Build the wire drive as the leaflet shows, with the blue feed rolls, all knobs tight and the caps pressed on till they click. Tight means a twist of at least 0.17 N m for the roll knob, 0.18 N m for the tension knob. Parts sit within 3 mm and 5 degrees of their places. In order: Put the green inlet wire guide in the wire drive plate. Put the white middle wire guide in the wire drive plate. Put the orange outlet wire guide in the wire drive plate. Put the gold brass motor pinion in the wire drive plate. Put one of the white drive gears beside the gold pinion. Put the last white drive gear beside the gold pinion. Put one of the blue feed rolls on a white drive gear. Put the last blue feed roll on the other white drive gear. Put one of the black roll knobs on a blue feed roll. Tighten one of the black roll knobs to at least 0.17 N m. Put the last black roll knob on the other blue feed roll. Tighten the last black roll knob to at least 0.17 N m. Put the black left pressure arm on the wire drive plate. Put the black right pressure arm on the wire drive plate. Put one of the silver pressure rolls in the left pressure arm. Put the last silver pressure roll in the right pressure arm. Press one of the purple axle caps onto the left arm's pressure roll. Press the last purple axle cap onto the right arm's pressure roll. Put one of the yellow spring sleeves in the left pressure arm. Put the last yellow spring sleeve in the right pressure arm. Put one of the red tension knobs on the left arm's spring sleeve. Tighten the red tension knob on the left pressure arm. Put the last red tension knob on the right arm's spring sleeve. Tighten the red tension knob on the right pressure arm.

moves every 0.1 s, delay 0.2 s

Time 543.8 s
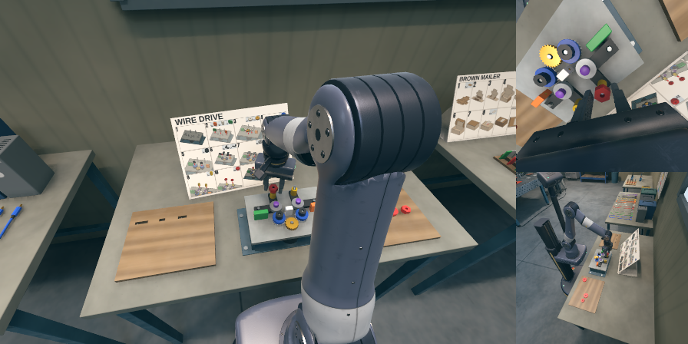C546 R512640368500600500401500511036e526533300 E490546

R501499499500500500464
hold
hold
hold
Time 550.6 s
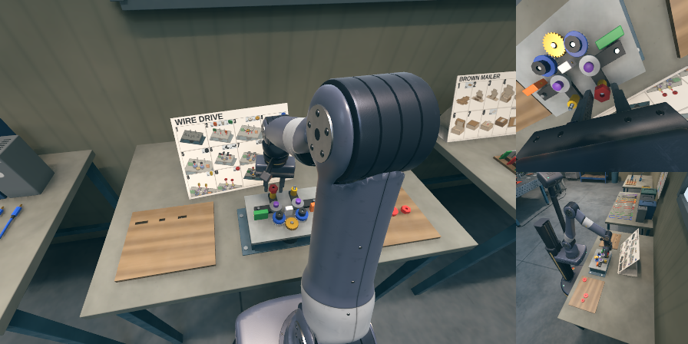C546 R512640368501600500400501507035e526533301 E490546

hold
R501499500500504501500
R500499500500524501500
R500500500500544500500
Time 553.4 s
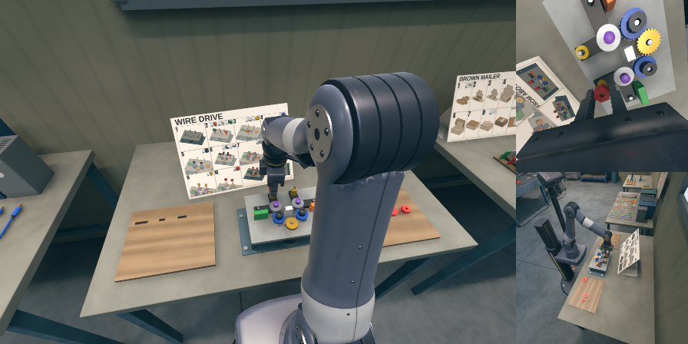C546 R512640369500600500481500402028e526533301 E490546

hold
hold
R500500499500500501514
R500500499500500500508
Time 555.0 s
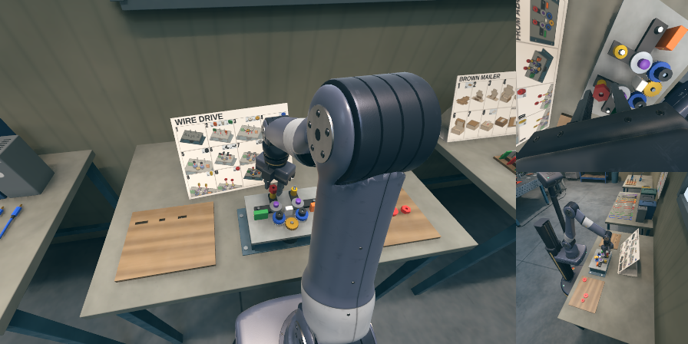C546 R512640368500600500589500455036e526533300 E490546

R501500499499445500500
R501500500500444500500
R501500500500444500500
R500500499500444500500
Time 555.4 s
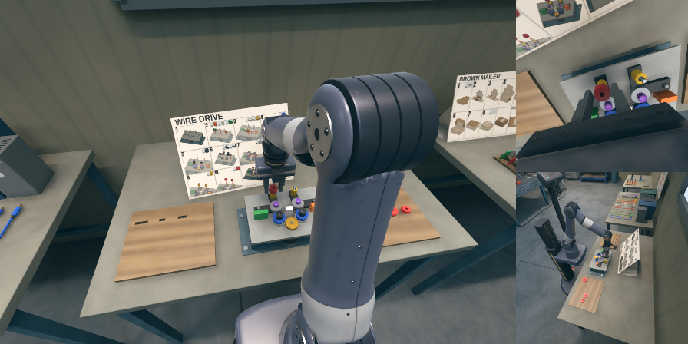C546 R512640368500600500593500536036e526533301 E490546

R500500499500444500500
R500499499500445500500
R501499500500444500500
R501499500500444500500
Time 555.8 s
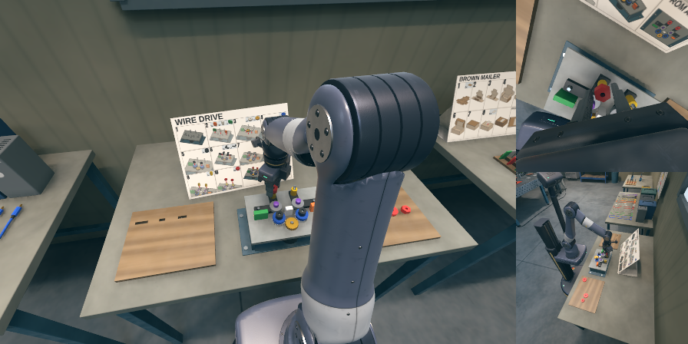C546 R512640368500600500536500593036e526533301 E490546

R501500500500445500500
R500500500500445500500
R500500500500444500500
R501500499500444500500
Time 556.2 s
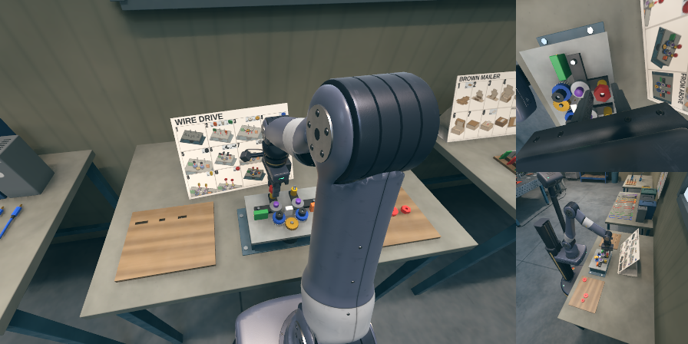C546 R512640368500600500455500589036e526533301 E490546

R501499499500445500500
R501499500500444500500
R501499500500456500500
R501500500500479500500
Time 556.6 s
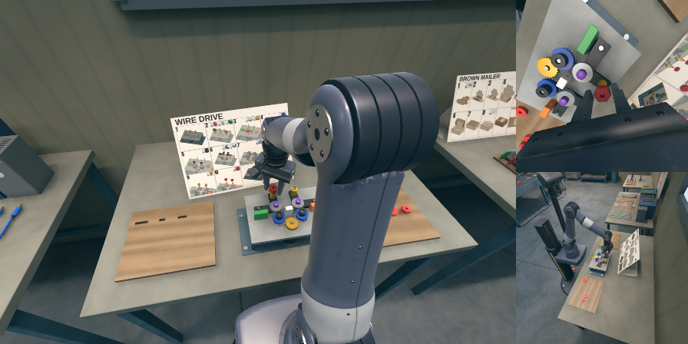C546 R512640368501600500403501525036e526533301 E490546

hold
hold
R500499499500501501464
hold
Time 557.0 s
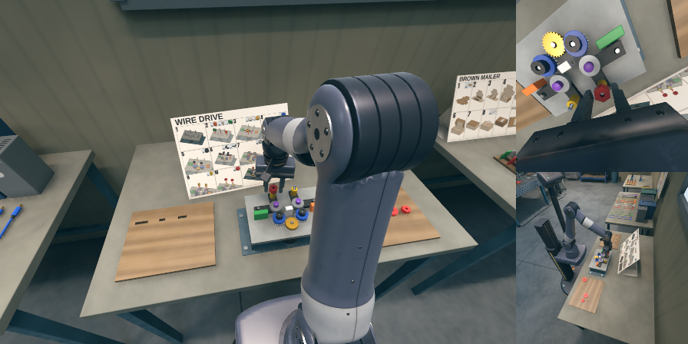C546 R512640368501600500400501507036e526533301 E490546

R501499499500500500500
hold
R501500500500512500500
R501500499500534500500
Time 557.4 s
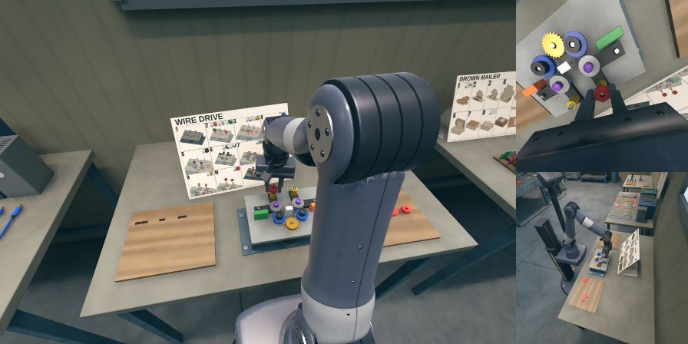C546 R512640368500600500400500507028e526533301 E490546

R501500499500549500500
R501500500500554500500
R501500500500555500500
R501500499500554500500
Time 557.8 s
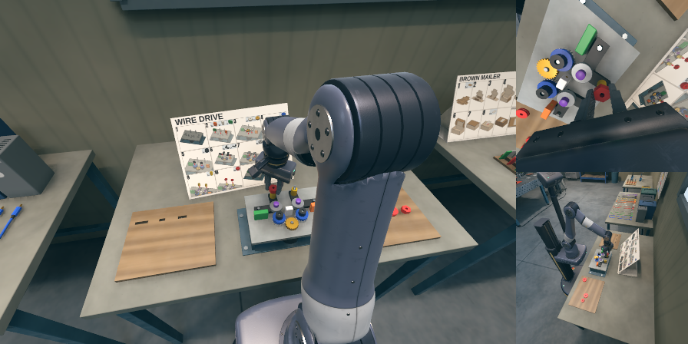C546 R512640368500600500424500565028e526533301 E490546

R501500499500554500500
R501500499500554500500
R501500499500554500500
R501500499500554500500
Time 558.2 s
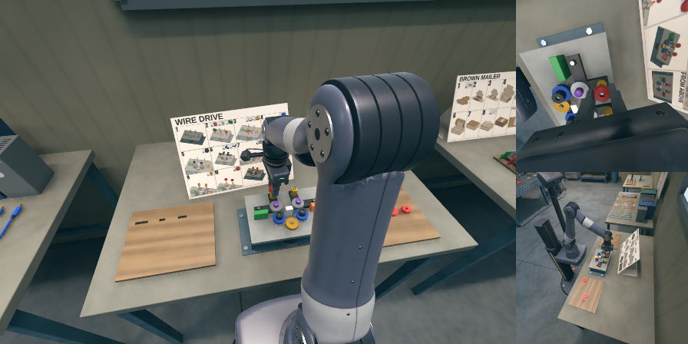C546 R512640369500600500495500600028e526533301 E490546

R501500499500555500500
R501500499500555500500
R501500499500554500500
R501500499500554500500
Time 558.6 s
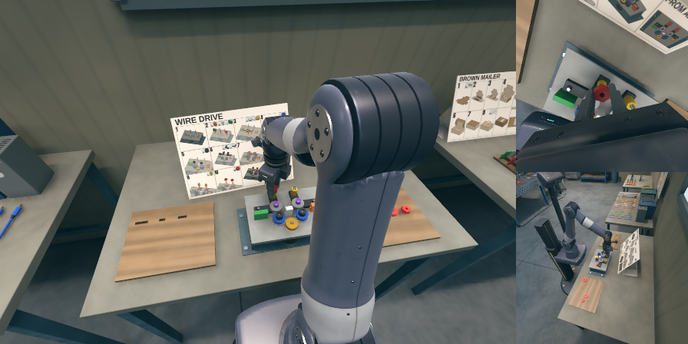C546 R512640369500600500569500572028e526533301 E490546

R501500499500554500500
R501500499500554500500
R501500499500555500500
R501500499500555500500
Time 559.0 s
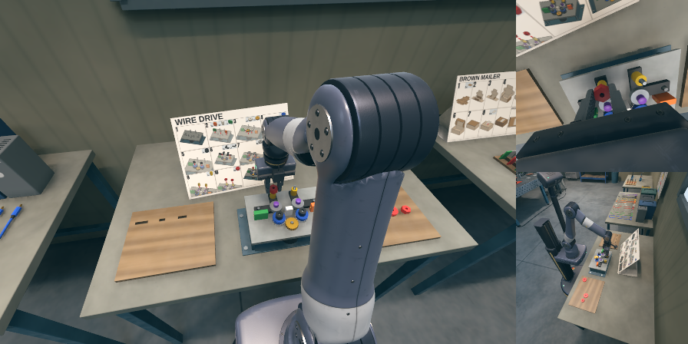C546 R512640369500600500600500499028e526533301 E490546

R501500499500554500500
R501500499500554500500
R500500499500554500500
R500500499500554500500
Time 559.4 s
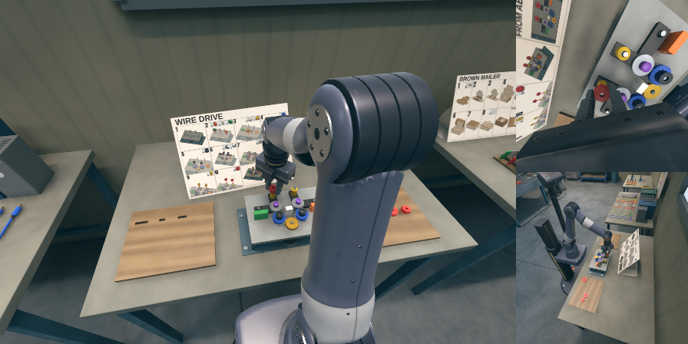C546 R512640369500600500567500426028e526533301 E490546

R500500499500554500500
R500500499500554500500
R500500499500555500500
R500500499500554500500
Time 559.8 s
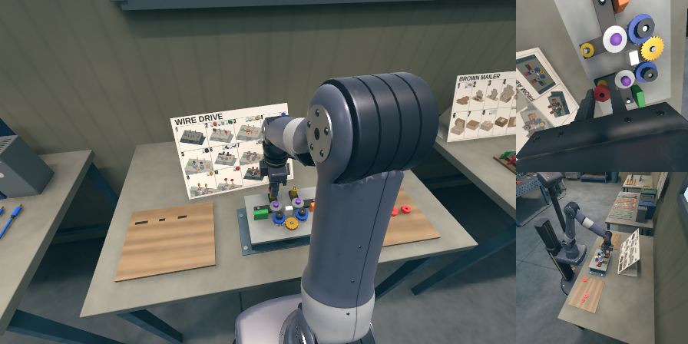C546 R512640369500600500492500400028e526533301 E490546

R500500499500548500500
R500500499500539500500
R500500499500529500500
R500500499500520500500
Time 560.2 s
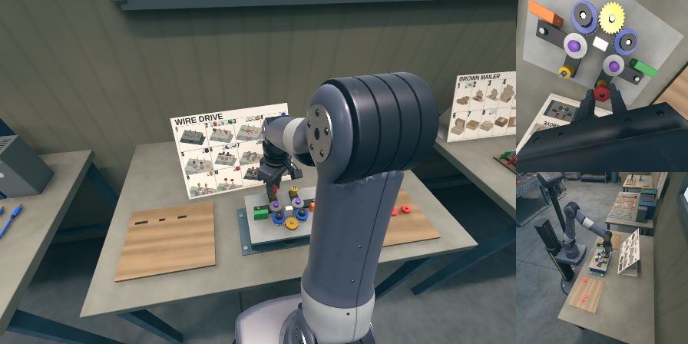C546 R512640368500600500430500428028e526533301 E490546

R500500499500512500500
R500500499500506500500
R500500499500503500500
hold
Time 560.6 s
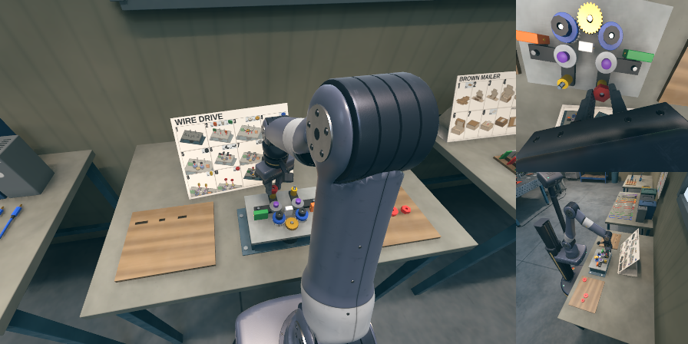C546 R512640368500600500418500443027e526533301 E490546

hold
R500500499500501500515
R500500499500501500508
hold
hold
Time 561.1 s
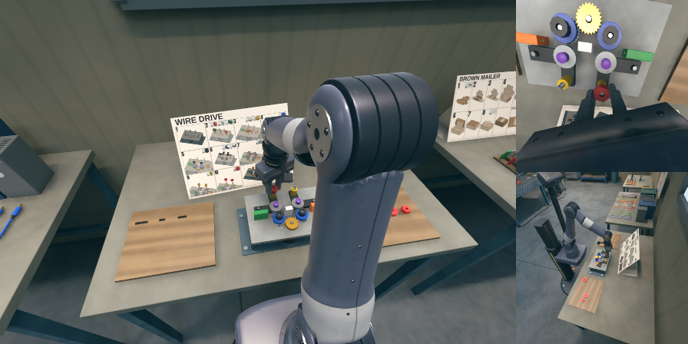C546 R512641368500600500417500444035e526533301 E490546

R501499500
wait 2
R501494500
R504487500
R513479499500498500500
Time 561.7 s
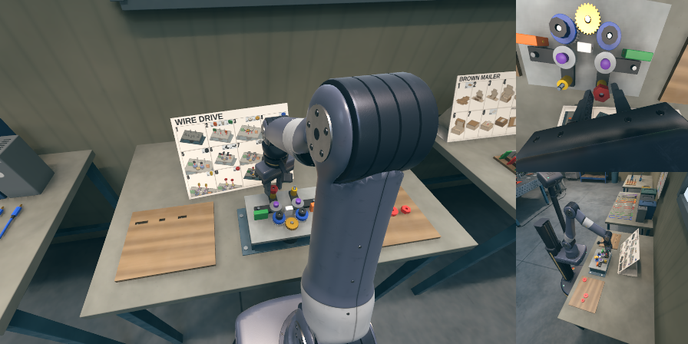C546 R512640368500600500417500444035e526533300 E490546

R524476499500494500500
R536481499500482500500
R545491498500470500500
R547498497500462500500
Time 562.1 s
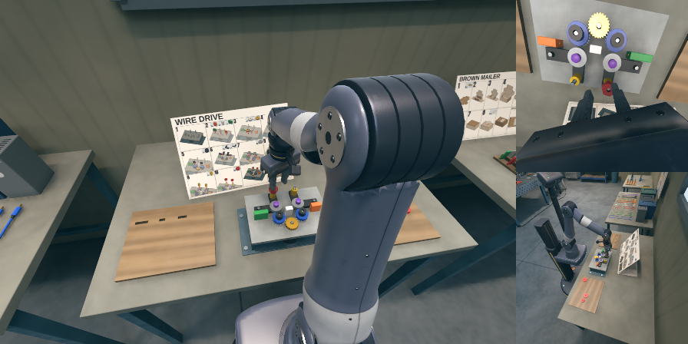C546 R519632368500600500421500438035e530531295 E490546

R546503497500458500500
R546506498500456499500
R545507498500457499508
R545507499500457500500
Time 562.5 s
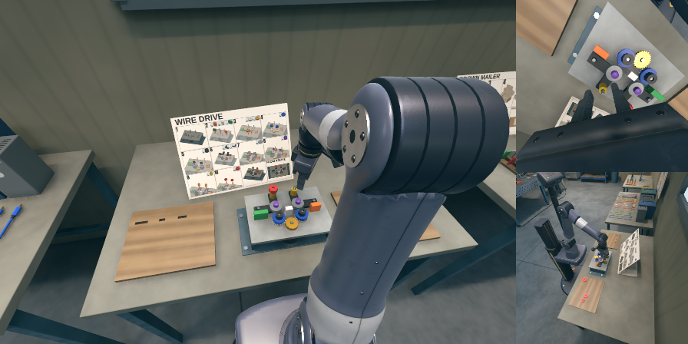C546 R539631368499600500468500405035e535531295 E490546

R546506500500457500500
R545507500500457499500
R544509499500457499500
R544510499500457499500
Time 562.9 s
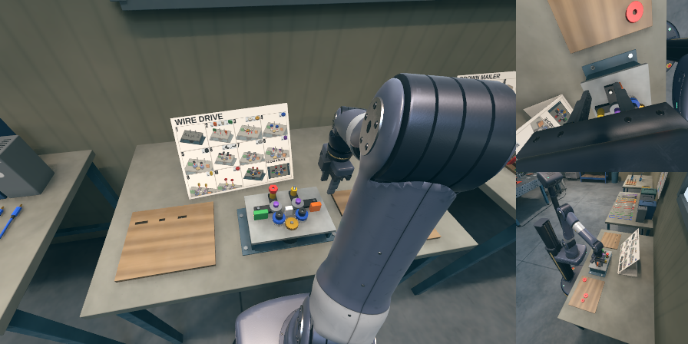C546 R559634367499600500531501405043e541532298 E490546

R544510499500457499500
R544509499500456499500
R543509499500457500500
R543508499500457500500
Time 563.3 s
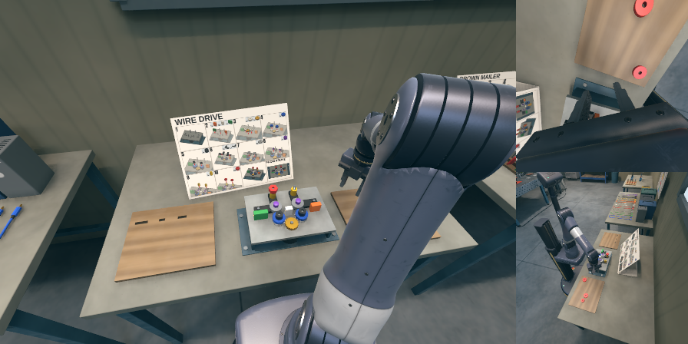C546 R578639367500600500582500443043e549535303 E490546

R544507498500457499500
R545508498500457499500
R545508499500457500500
R545508499500457500500
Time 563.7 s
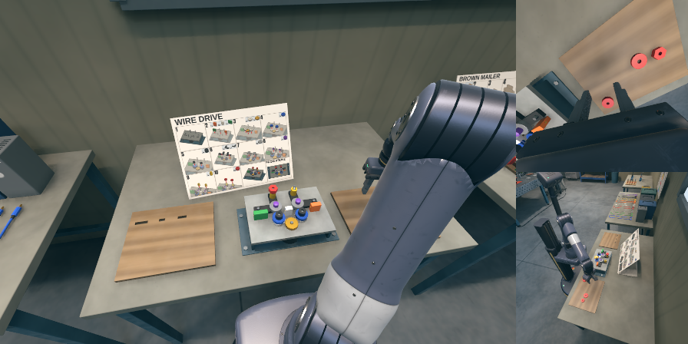C546 R597642367500600500600500504043e558540308 E490546

R544508499501458499500
R544510499501464499500
R543513498500472499500
R534517498500484499500
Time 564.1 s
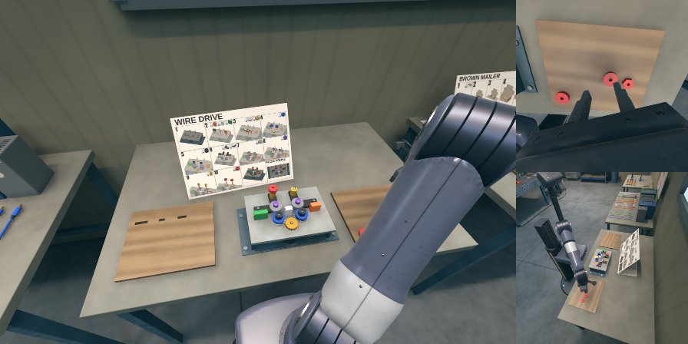C546 R617646366499600500578500562043e570547312 E490546

R523518499500494500500
R511514500
R503510500
R499505499
